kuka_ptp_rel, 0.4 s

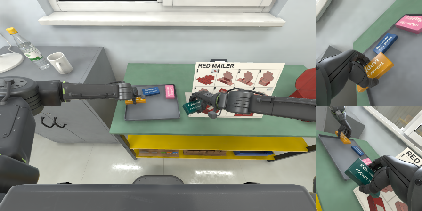R joints 99 69 -122 131 35 -34 65, 450 -175 907, 10 17 -98, 88 44 17, 47, tips 14 8 105, 18 68 105, 3 68 105, -10 67 102, -23 63 92. L joints 82 38 -110 102 36 -59 89, 556 132 825, 2 -1 -100, -100 -3 -2, 44, tips 13 -12 104, 18 -69 105, 3 -68 105, -11 -68 102, -23 -64 92. Torso joints 702. Base. Head 0 54. Camera 127 -1 1362, 58 0 -81, 0 -100 0

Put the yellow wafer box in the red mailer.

R: PTP_REL {A1 0.10, A2 0.01, A3 -0.03, A4 -0.06, A5 0.20, A6 0.06, A7 -0.14}
R: GRIP(31.6)
R: SET_thumb({thumb_x -0.8, thumb_y -0.1, thumb_z -0.9})
L: PTP_REL {A1 4.75, A2 14.25, A3 -1.49, A4 15.19, A5 -3.02, A6 8.80, A7 -8.52}
L: GRIP(29.5)
